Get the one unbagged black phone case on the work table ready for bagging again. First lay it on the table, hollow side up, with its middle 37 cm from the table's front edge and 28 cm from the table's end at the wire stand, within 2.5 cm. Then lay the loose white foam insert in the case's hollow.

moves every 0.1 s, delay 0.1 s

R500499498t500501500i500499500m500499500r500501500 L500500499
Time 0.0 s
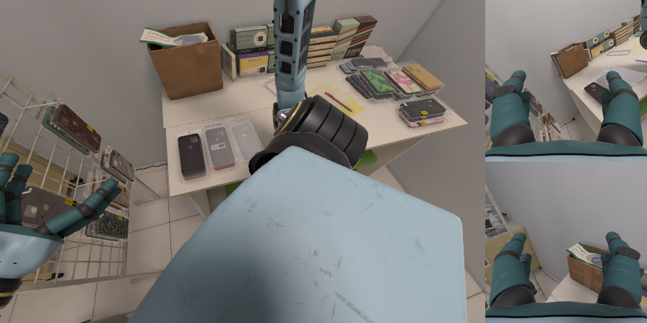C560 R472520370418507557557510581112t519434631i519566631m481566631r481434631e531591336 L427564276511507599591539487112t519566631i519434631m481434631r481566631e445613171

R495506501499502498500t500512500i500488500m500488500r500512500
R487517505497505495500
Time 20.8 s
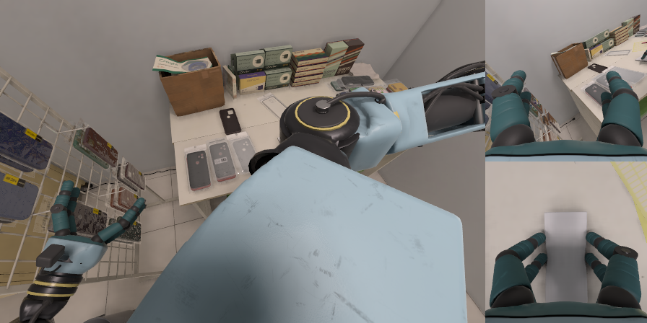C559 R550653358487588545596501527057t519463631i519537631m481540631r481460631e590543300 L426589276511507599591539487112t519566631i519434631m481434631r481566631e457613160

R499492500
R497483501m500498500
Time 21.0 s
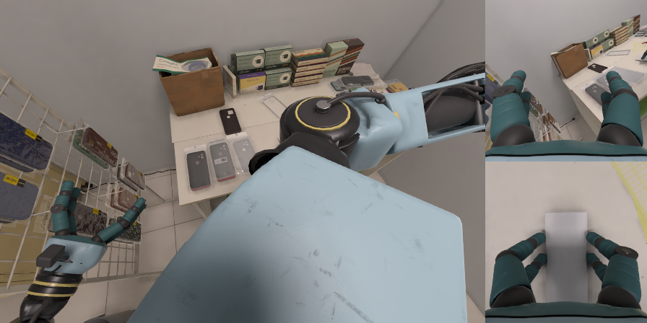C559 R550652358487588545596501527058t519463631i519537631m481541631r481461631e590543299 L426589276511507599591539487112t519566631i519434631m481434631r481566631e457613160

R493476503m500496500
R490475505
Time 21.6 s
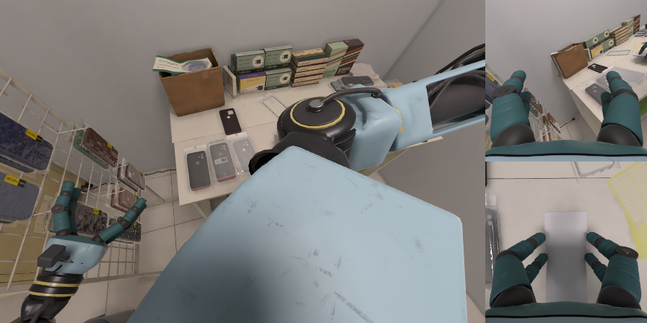C559 R546644359487588545596501527058t519463631i519537631m481538631r481462631e588536301 L426589276511507599591539487112t519566631i519434631m481434631r481566631e458613160

hold
R487497507
R472494516
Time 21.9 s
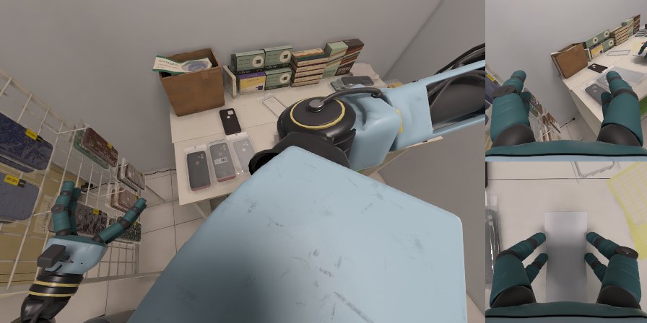C559 R546644360487588545596501527058t519463631i519537631m481538631r481462631e588536302 L426589276511507599591539487112t519566631i519434631m481434631r481566631e458613160

R457491525
R449491530501500500500
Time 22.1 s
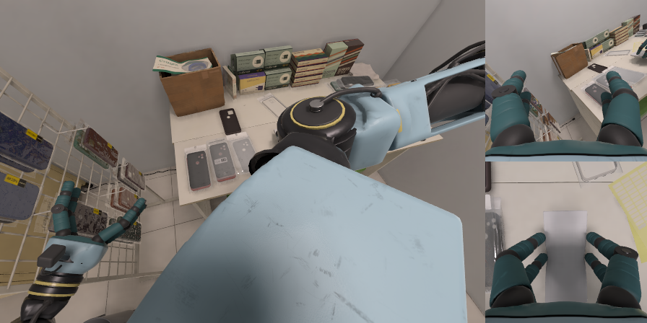C559 R541643363487588545596501527058t519463631i519537631m481538631r481462631e587538307 L426589276511507599591539487112t519566631i519434631m481434631r481566631e457613161

R444492533502500500500
R441494534503500501500
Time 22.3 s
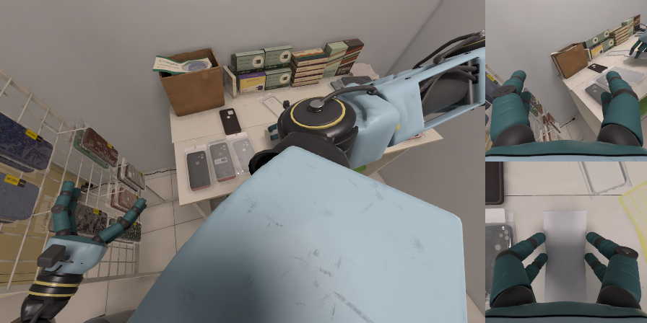C559 R532642368487588545596500527058t519463631i519537631m481538631r481462631e584540314 L426589276511507599591539487112t519566631i519434631m481434631r481566631e458613160

R441495535503500501500
R441497534503500501500
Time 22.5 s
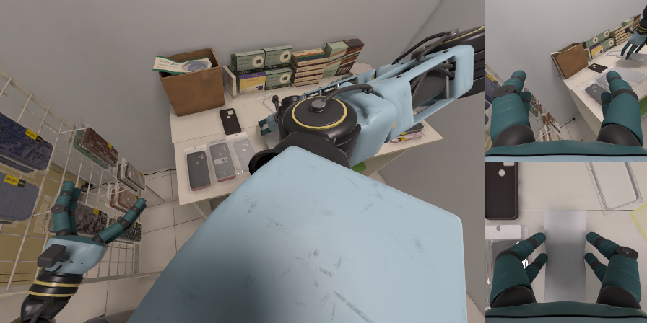C559 R523641374486588546596500527058t519463631i519537631m481538631r481462631e580544322 L426589276511507599591539487112t519566631i519434631m481434631r481566631e458613160

R441498534504500501500
R441498534
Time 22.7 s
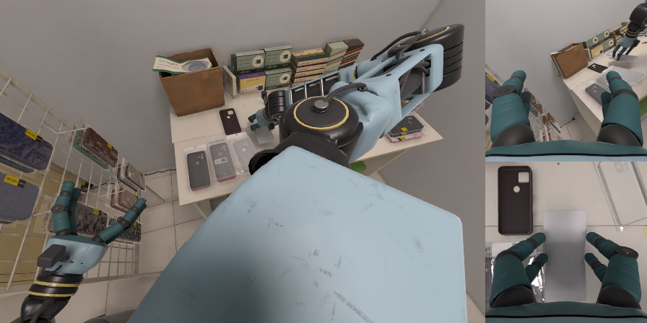C560 R513641380486587547596501527058t519463631i519537631m481538631r481462631e573547330 L426589276511507599591539487112t519566631i519434631m481434631r481566631e458613160

R441498534503500501500
R442498534503500501500
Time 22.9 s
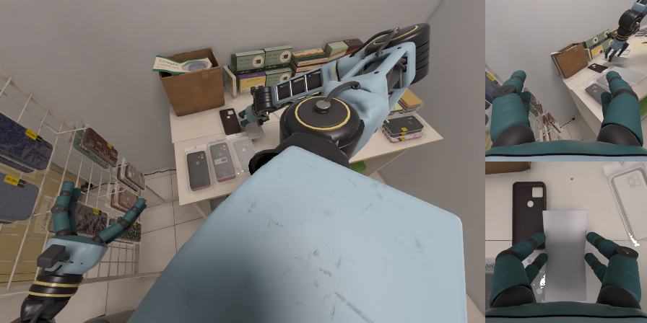C560 R503641386486586549596500527058t519463631i519537631m481538631r481462631e566549337 L426589276511507599591539487112t519566631i519434631m481434631r481566631e458613160

R447501531
R454504527
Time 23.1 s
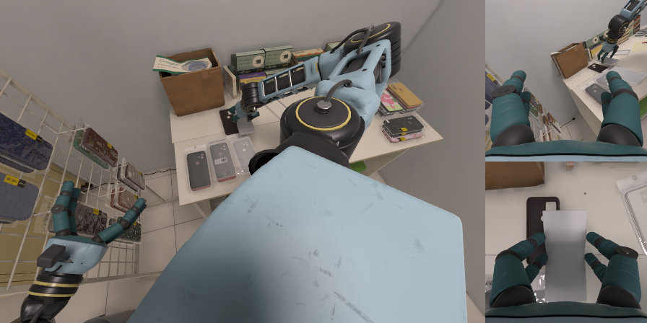C560 R493641392485585550596501527058t519463631i519537631m481538631r481462631e558551343 L426590276511507599591539487112t519566631i519434631m481434631r481566631e458613160

R466511519
R478516512
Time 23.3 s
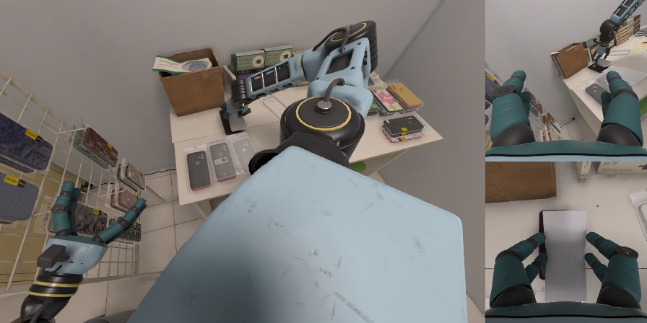C560 R485642396485585550596501527058t519463631i519537631m481538631r481462631e551552346 L427590275511507599591539487112t519566631i519434631m481434631r481566631e458613160

R490513505
R497507502
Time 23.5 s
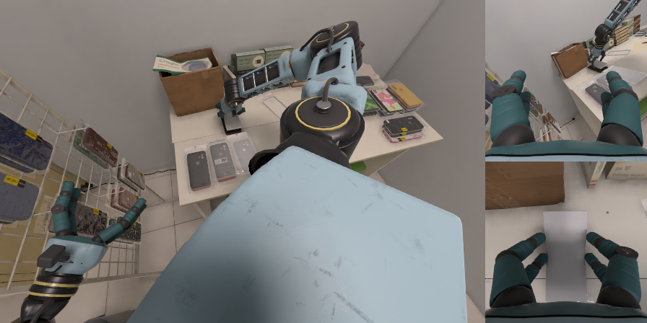C560 R481645398485585550596501527058t519463631i519537631m481538631r481462631e547553347 L427590275511507599591539487112t519566631i519434631m481434631r481566631e458613160

hold
R501500499
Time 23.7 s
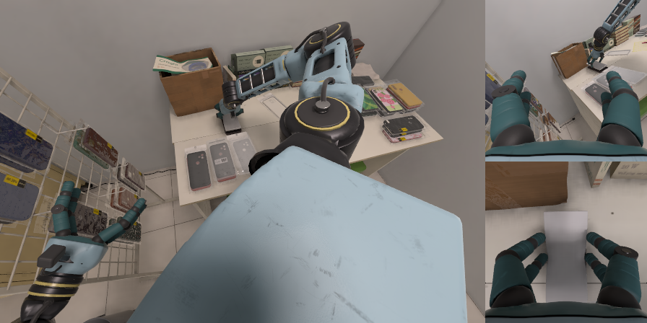C560 R481646399485585551596501527058t519463631i519537631m481538631r481462631e546553348 L427589275511507599591539487112t519566631i519434631m481434631r481566631e458613160

hold
hold
R501503499
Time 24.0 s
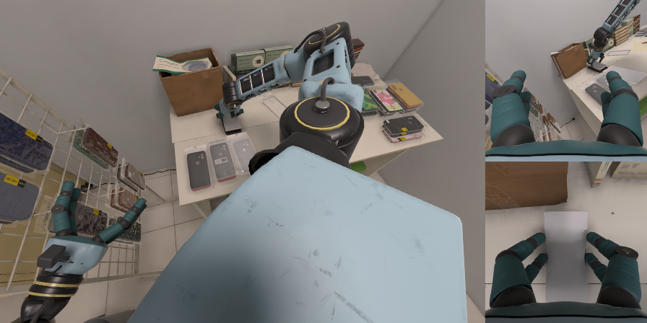C560 R481646399485585551596501527058t519463631i519537631m481538631r481462631e546553348 L427589275511507599591539487112t519566631i519434631m481434631r481566631e458613160

R501507499
R501509499
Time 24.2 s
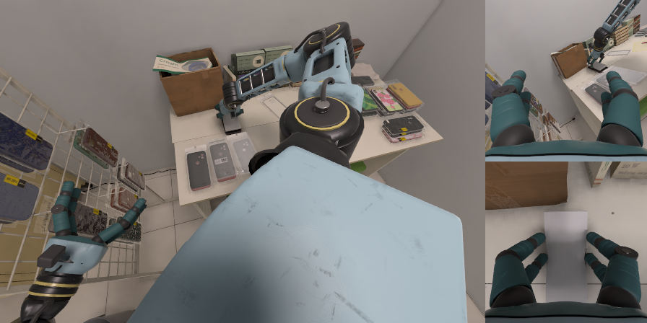C560 R481647399485585551596501527058t519463631i519537631m481538631r481462631e546554348 L427589275511507599591539487112t519566631i519434631m481434631r481566631e458613160

R501508499
R501506497
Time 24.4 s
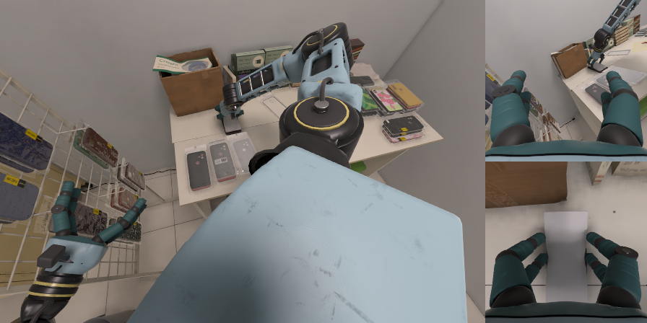C560 R481648399485585551596501527058t519463631i519537631m481538631r481462631e545554348 L427589275511507599591539487112t519566631i519434631m481434631r481566631e458613160

R501505496
hold
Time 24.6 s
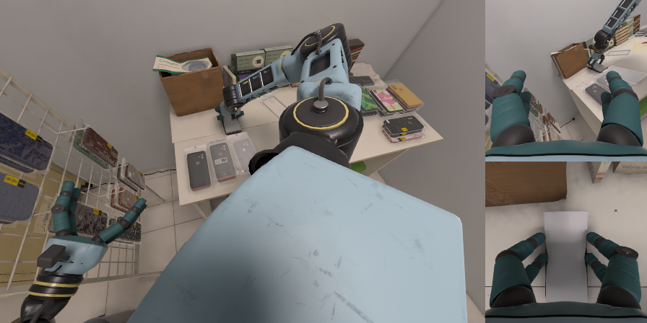C560 R481649398485585551596501527058t519463631i519537631m481538631r481462631e544554348 L427589275511507599591539487112t519566631i519434631m481434631r481566631e458613160

hold
hold
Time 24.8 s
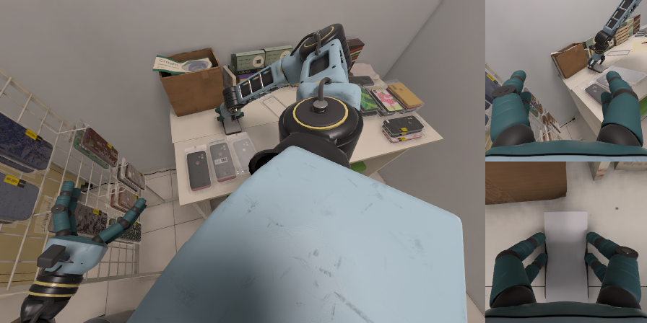C560 R481650398485585551596501527058t519463631i519537631m481538631r481462631e544555348 L427589275511507599591539487112t519566631i519434631m481434631r481566631e458613160

hold
Rt500488500i500512500m500511500r500489500
Rt500487500i500513500m500512500r500488500
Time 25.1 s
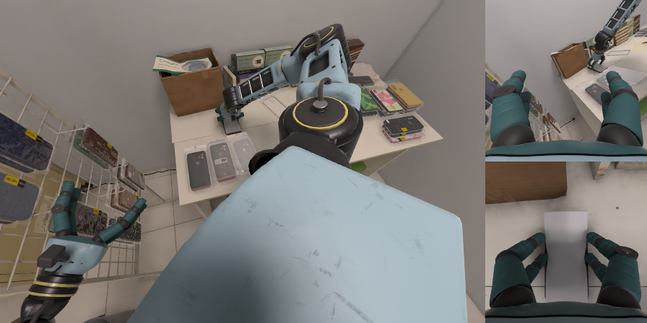C560 R481650398485585551596501527059t519462631i519537631m481539631r481462631e544555348 L427589275511507599591539487112t519566631i519434631m481434631r481566631e458613160

Rt500490500
hold
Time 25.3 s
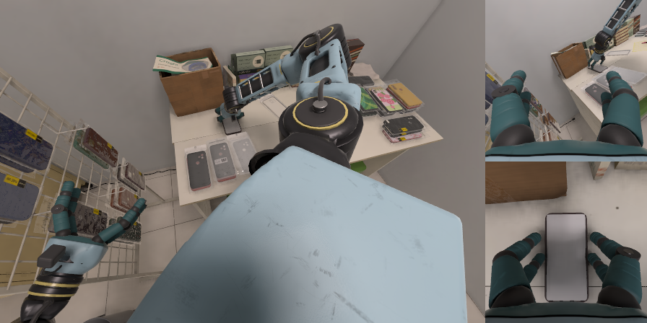C560 R481650398485585551596501527078t519452631i519547631m481547631r481453632e544555348 L427589275511507599591539487112t519566631i519434631m481434631r481566631e458613160

hold
hold
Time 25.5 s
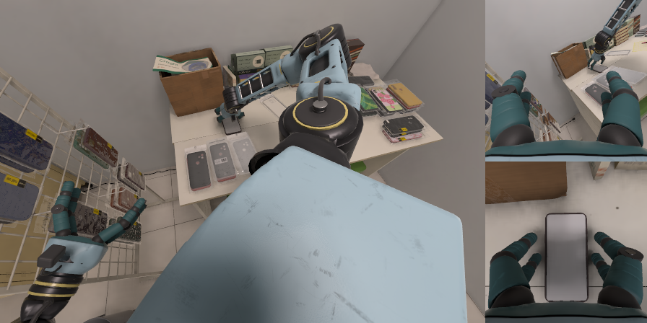C560 R481650398485585551596501527083t519450631i519549631m481550631r481450631e544555348 L427589275511507599591539487112t519566631i519434631m481434631r481566631e458613160

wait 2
R501486497
R502472494
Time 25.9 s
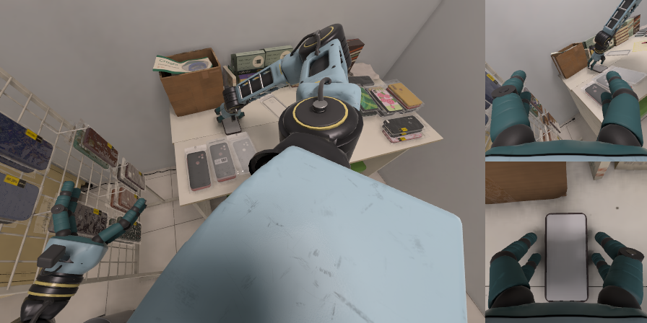C560 R481649398485585551596501527083t519450631i519550631m481550631r481450631e545554348 L427589275511507599591539487112t519566631i519434631m481434631r481566631e458613160

R504459487
R506454480
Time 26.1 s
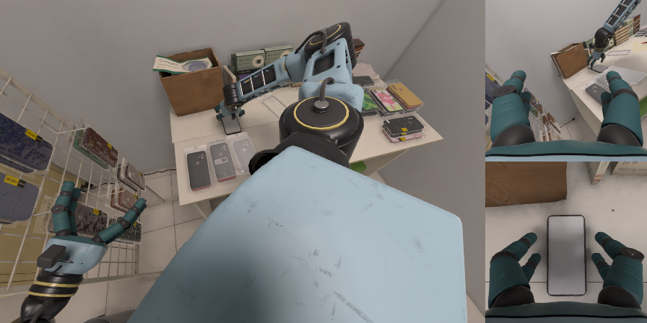C560 R482643396485585551596501527083t519450631i519550631m481550631r481450631e549552347 L427589275511507599591539487112t519566631i519434631m481434631r481566631e458613160

R507455474
R508460471e530495483
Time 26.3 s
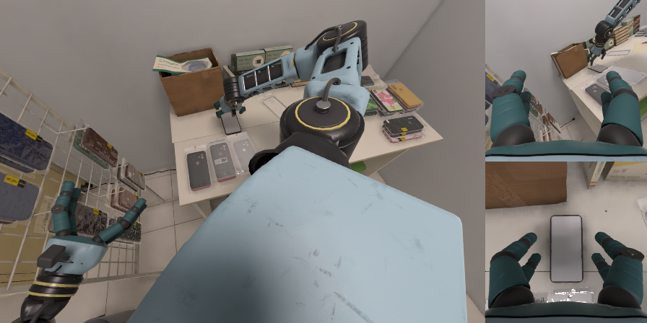C560 R483635393485585551596501527083t519450631i519550631m481550631r481450631e555551344 L427589275511507599591539487112t519566631i519434631m481434631r481566631e458613160

R508467472e526498484
R507474475e521499487
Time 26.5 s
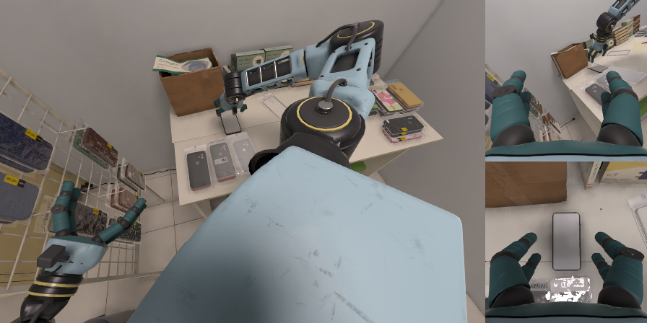C560 R484629388485585551596501527083t519450631i519550631m481550631r481450631e560550342 L427589276511507599591539487112t519566631i519434631m481434631r481566631e458613160

R504483482e513500491
hold
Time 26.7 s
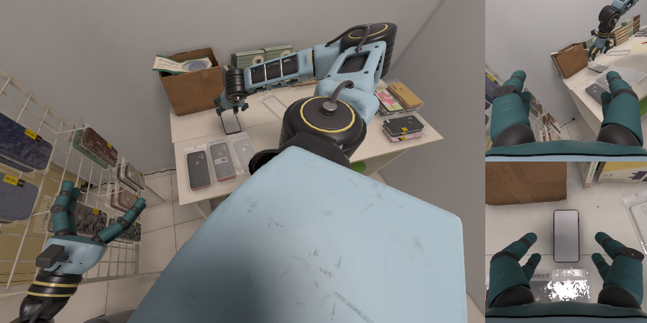C559 R485625384485585551596501527083t519450631i519550631m481550631r481450631e562550340 L426589276511507599591539487112t519566631i519434631m481434631r481566631e458613160

R501497496
hold
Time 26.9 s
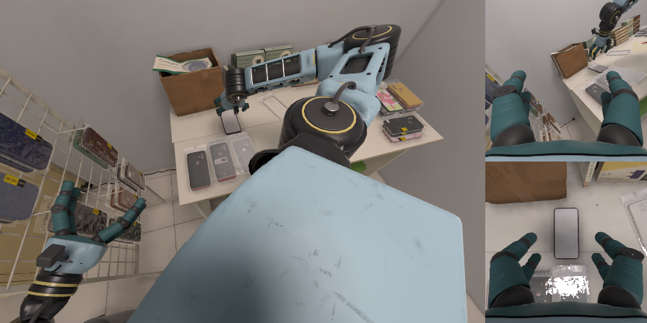C560 R485625384485585551596501527083t519450631i519550631m481550631r481450631e563550339 L426589276511507599591539487112t519566631i519434631m481434631r481566631e458613160

hold
hold
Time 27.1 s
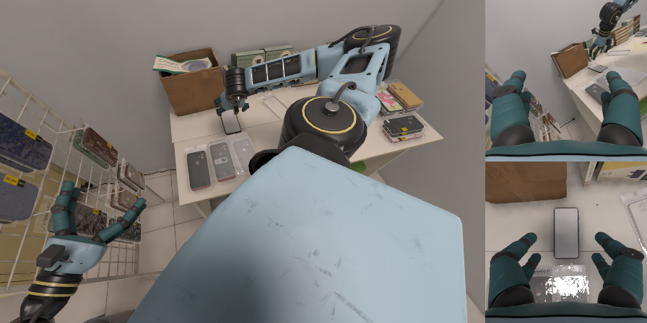C560 R485625384485585551596501527083t519450631i519550631m481550631r481450631e563550339 L426589276511507599591539487112t519566631i519434631m481434631r481566631e458613160

hold
hold
